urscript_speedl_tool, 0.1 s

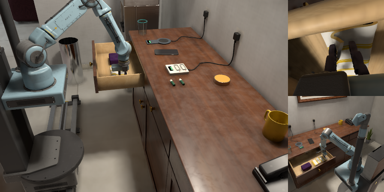R -117 779 1328, 1 100 0, -98 1 -19, 25. Base. Camera 815, 0 57 82, 100 -1 0

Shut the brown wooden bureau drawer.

speedl(in_tool([-0.011, 0.005, -0.159, 0.00, 0.00, 0.00]), a=5)
rq_move(168)
set_base([0.000, 0.000, 0.00])
